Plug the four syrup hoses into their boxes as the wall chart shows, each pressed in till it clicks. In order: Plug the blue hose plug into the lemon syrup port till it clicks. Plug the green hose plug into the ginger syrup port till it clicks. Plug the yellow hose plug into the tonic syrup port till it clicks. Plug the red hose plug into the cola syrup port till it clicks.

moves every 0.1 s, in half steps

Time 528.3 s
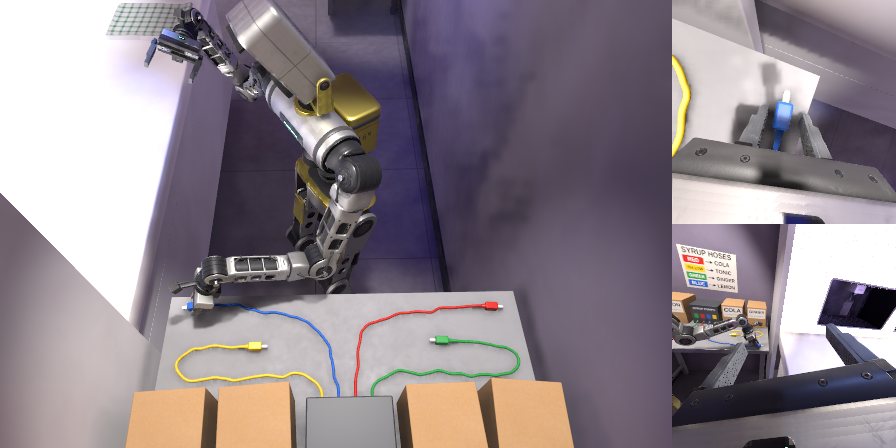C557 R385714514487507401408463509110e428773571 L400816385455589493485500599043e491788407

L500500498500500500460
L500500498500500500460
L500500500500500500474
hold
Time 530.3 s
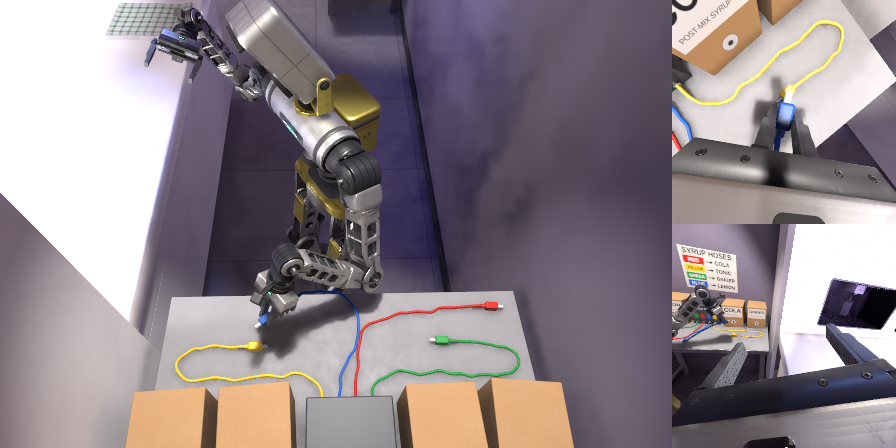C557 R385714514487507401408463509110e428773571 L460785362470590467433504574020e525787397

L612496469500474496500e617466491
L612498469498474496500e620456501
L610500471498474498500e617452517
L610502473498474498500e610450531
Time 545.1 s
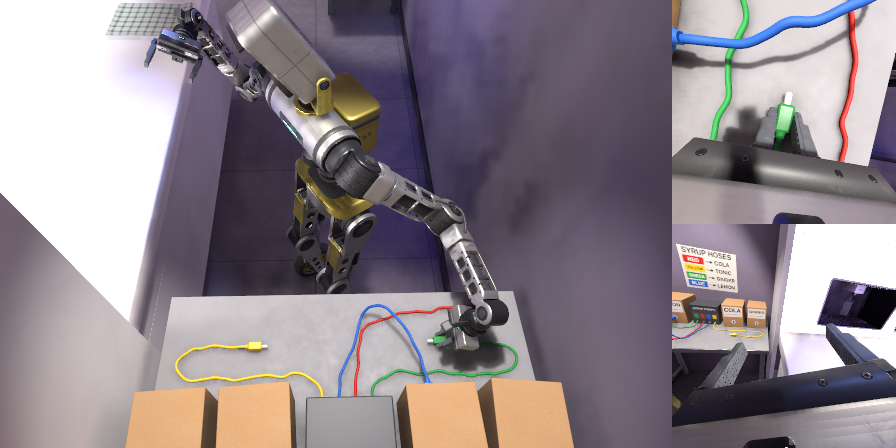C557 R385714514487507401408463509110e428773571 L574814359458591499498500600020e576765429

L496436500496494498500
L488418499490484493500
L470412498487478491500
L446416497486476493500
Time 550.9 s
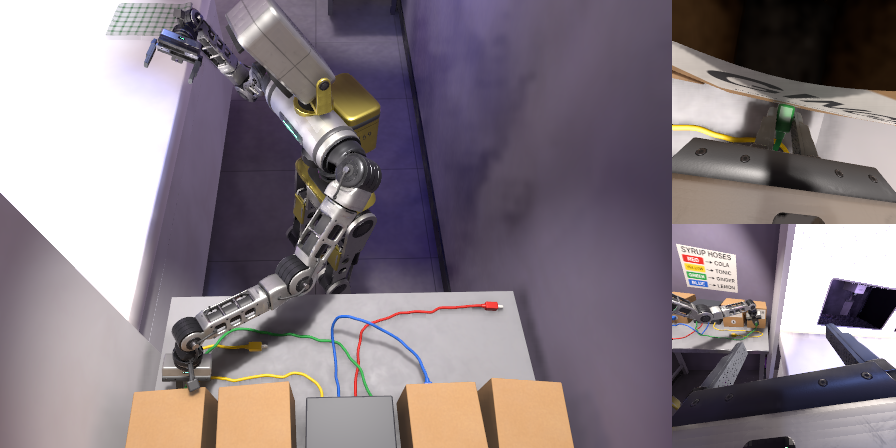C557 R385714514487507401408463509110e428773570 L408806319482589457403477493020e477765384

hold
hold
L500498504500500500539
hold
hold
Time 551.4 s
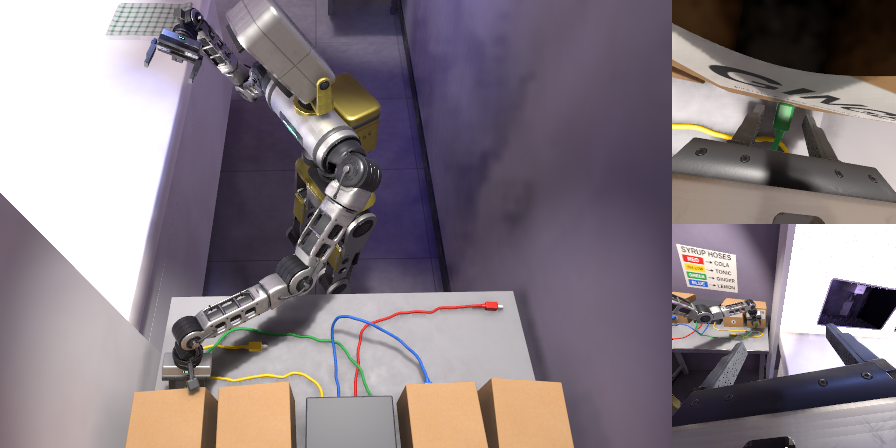C557 R385714514487507401408463509110e428773571 L408806320482588457403477493059e477765385

hold
L502490506
L507468516
L506448530502506502500
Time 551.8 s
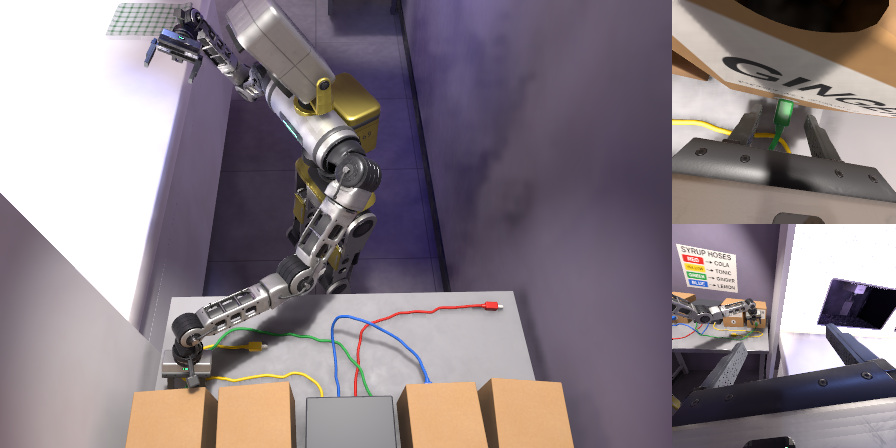C557 R385714514487507401408463509110e428773571 L409803322482588457403477493059e478766385

L501440546504518504500
L490442564506530506500
L475448583506534506500
L466454596506534504500
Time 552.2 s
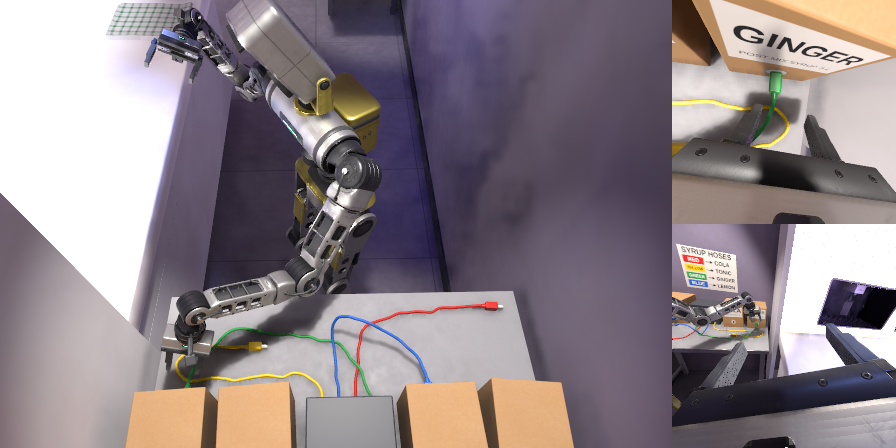C557 R385714514487507401408463509110e428773571 L407791335471589464404473510059e481770386

L462460604506532504500
L459464606506530502500e483504519
L459468606506528502500
L459470606504528502500
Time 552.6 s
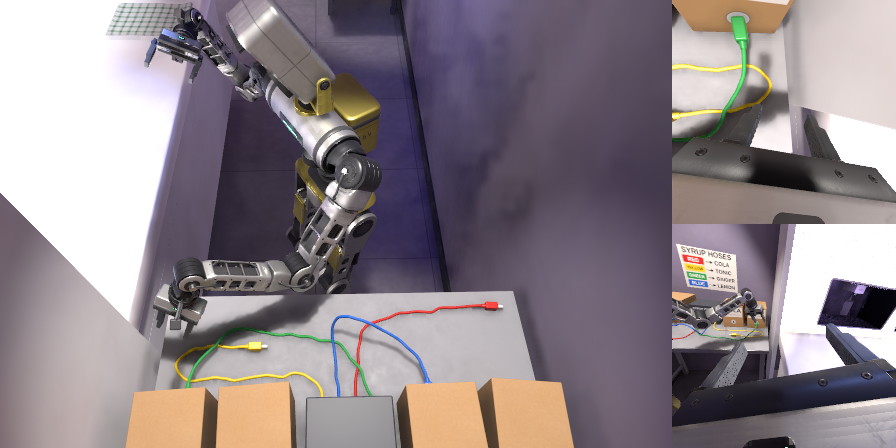C557 R385714514487507401408463509110e428773571 L398783357462589475409470530059e477772391

L461474608504528500500
L463476608504526498500
L467482608504524500500
L471486610502524502500
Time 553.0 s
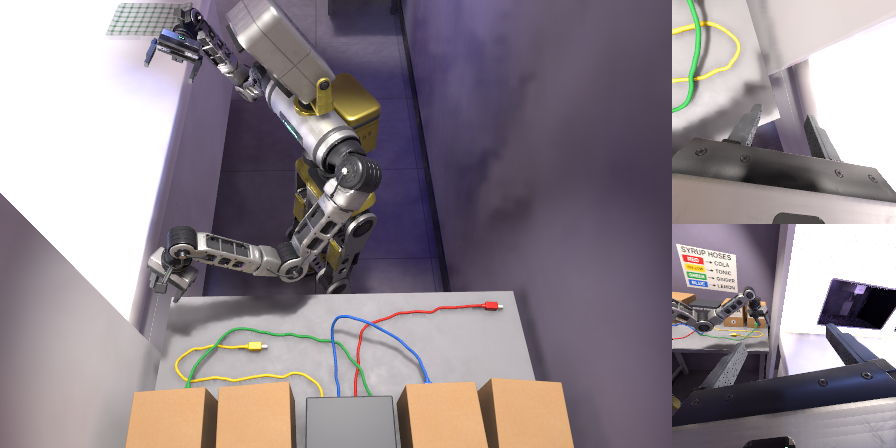C557 R385714514487507401408463509110e428773571 L391778381458589485417469546059e471772398

L473490613502524500500
L477492613502524500500
L481496611502522502500
L485498607502518504500
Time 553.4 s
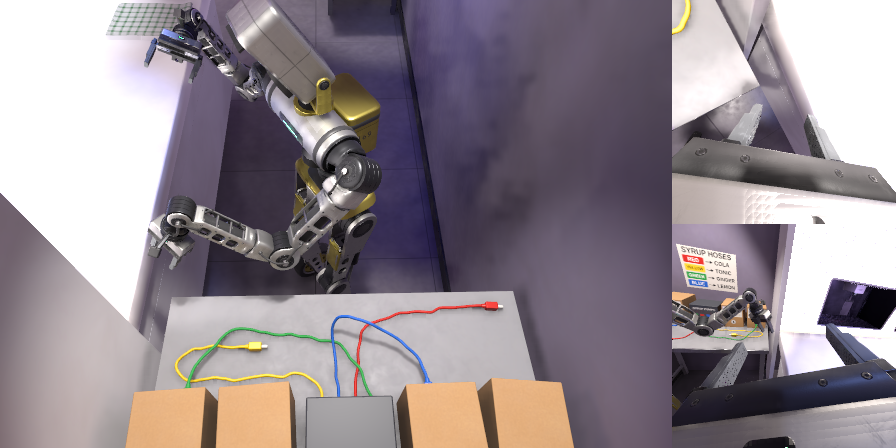C557 R385714514487507401408463509110e428773571 L386776405455589493427468560059e466772408

L488500599502516504500
L491500584502514502500
L496500562500508500500
L500500536498504500500
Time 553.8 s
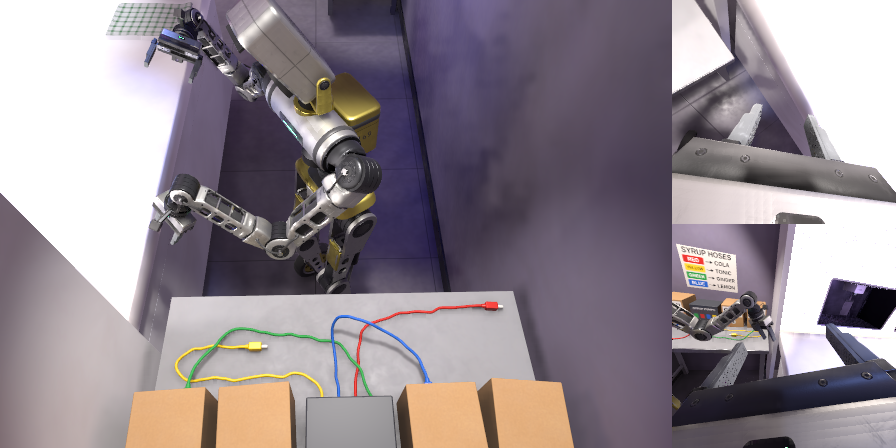C557 R385714514487507401408463509110e428773571 L384776423453588498433466566059e464773416

L499500516
hold
hold
hold
B500500501
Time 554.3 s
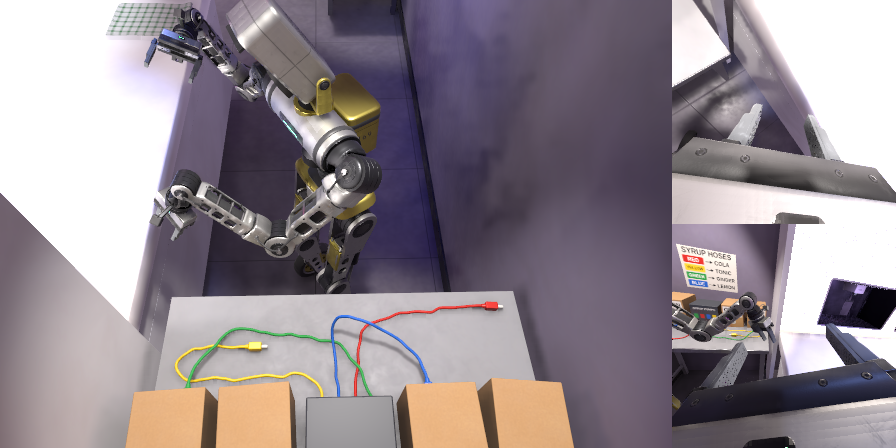C557 R385714514487507401408463509110e428773571 L384776425453588498434467567059e464773416

B500500504
B500500508
B500500513
B500500518
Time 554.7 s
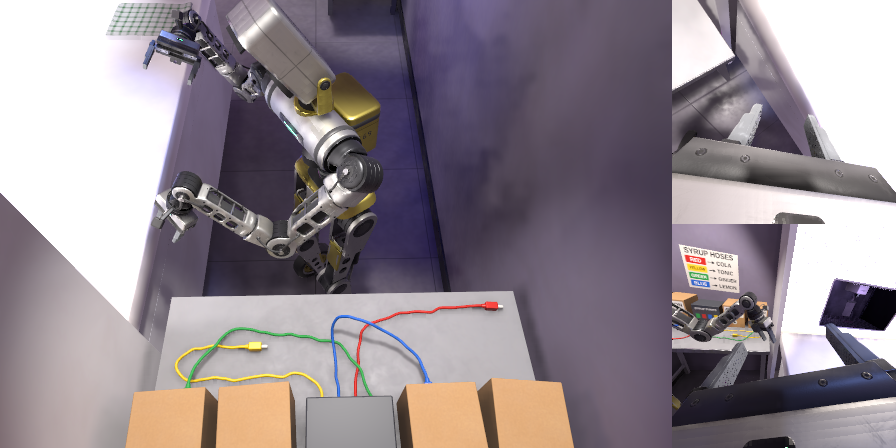C557 R385714512489507401407463507110e426773569 L385776423453588496432467566059e465773416

B499500523
L500500498 B499500527
B499500531
R500500498 B500500535
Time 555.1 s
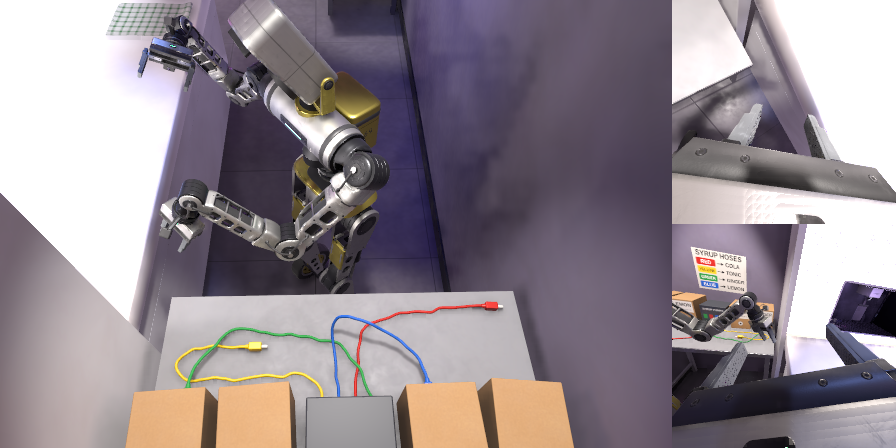C557 R383714503497507400407463500110e419773563 L391776414453588493427467560059e471773414

B500500539
B499500543
L502500500 B499500548
L502500500 B499500552
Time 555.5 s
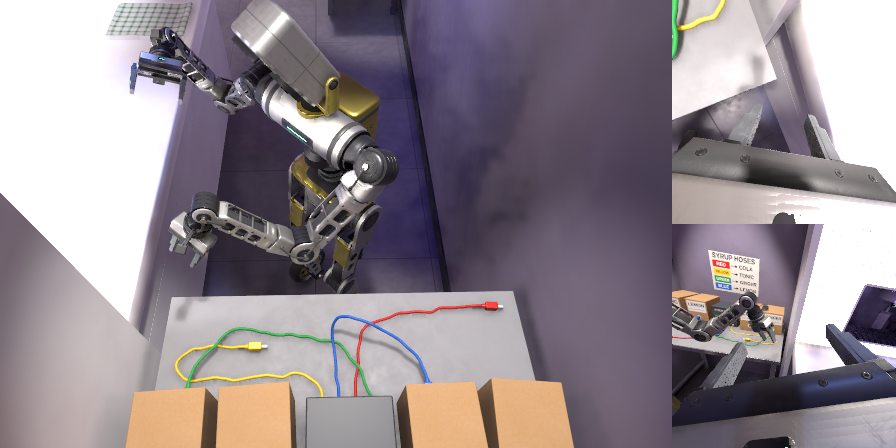C557 R382714488510507401408463488110e410773553 L401776401455588487420467550059e481773411

B499500555
B499500558
R500500500 B499500561
B499500565
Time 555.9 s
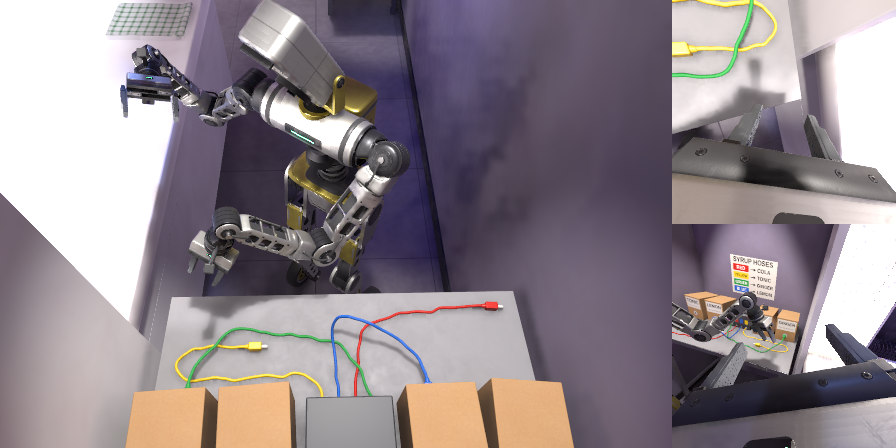C557 R383714469527507404411463472110e400773537 L417776386458588479413467535059e494774410

B499500568
B499500571
L502500500 B498500573
B498500575
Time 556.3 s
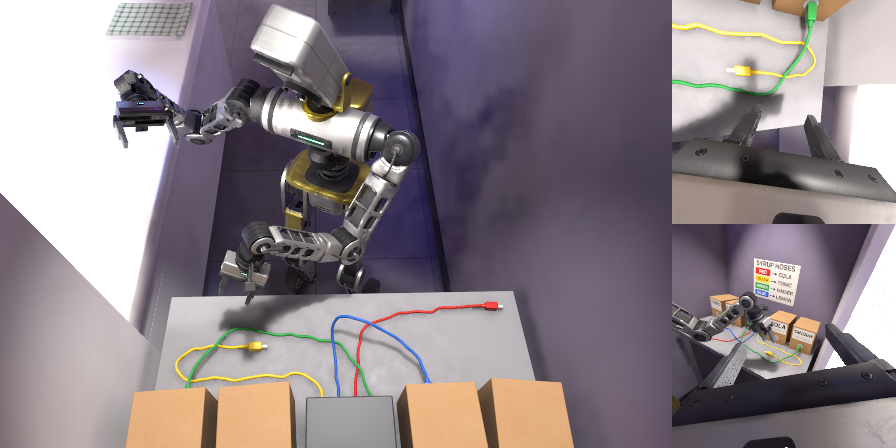C557 R390714445547507412419463454110e391773516 L440776372463588471407466516059e511774412

B499500578
B499500580
R500500498 B499500582
B498500583
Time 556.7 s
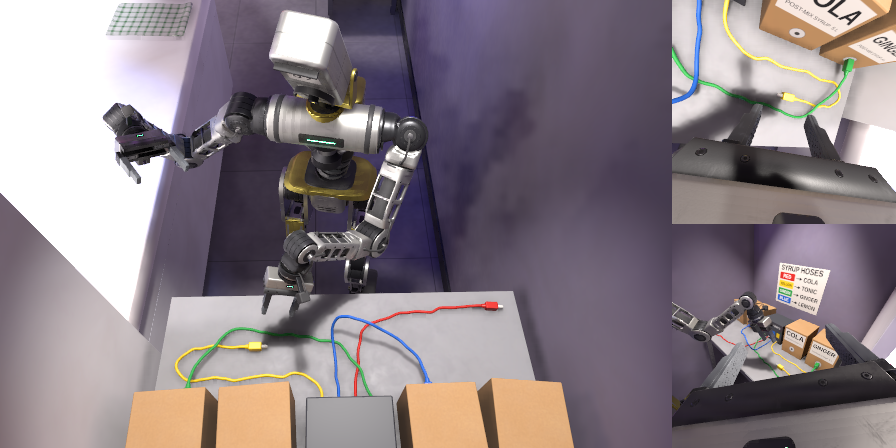C557 R403714421567507426433463436110e387773490 L469776363471588463406467493059e528774418

B498499584
B498499585
B499500586
B499500587
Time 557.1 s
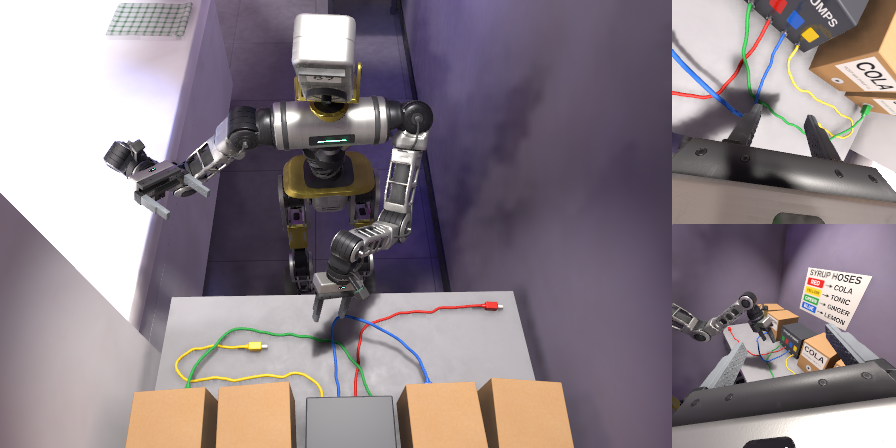C557 R422714400583507445451463421110e390773463 L502776360482588457411467470059e545774429

B499500588
L500500500 B498500588
B498500587
B498500587
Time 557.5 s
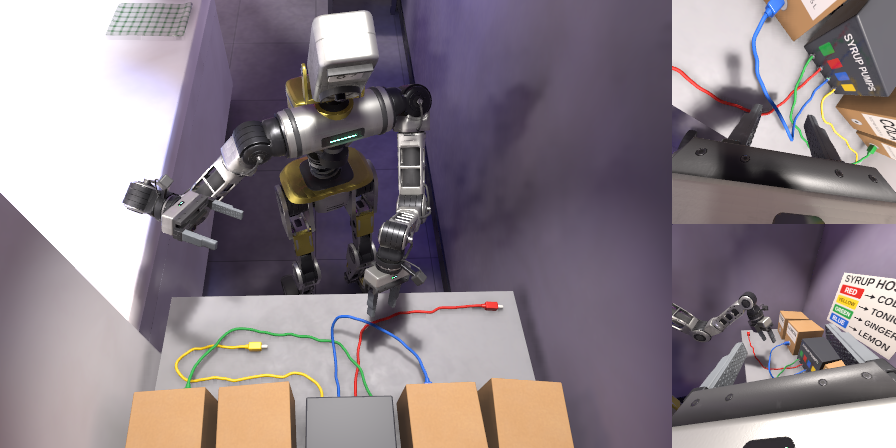C557 R448714384595507469474463411110e400773436 L535776367494588453422466447059e558774444

B499500586
B499500586
B499500584
B498500583
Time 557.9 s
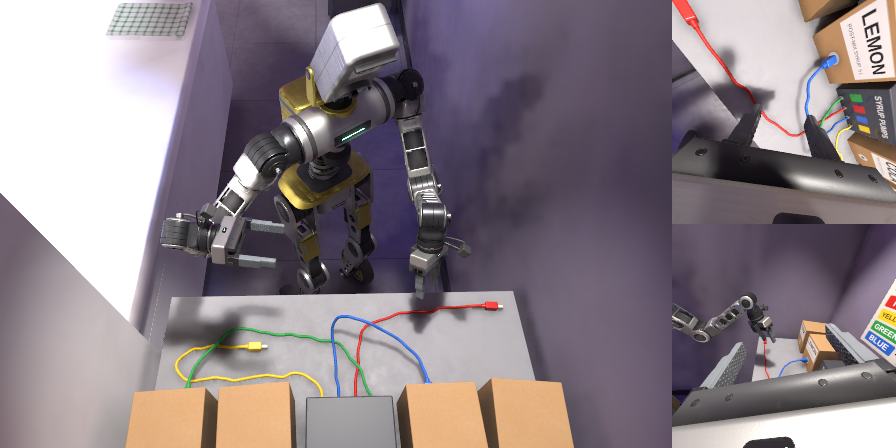C557 R476714376600507495498463407110e416773414 L564776381506588453438466429059e567774462

B498500582
B499500580
B499500578
B499500576
